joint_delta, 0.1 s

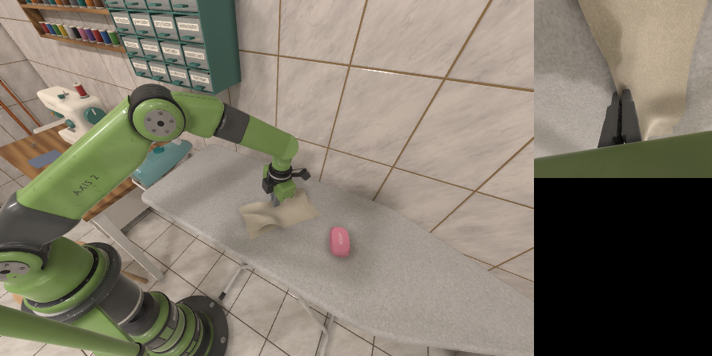R joints 33 54 72 -15 67 -21, 431 -265 881, -2 7 -100, -53 -84 -5, 2. Camera 71 -440 1390, 63 35 -70, 49 -87 0

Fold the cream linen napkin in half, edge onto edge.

R496494507493490513521
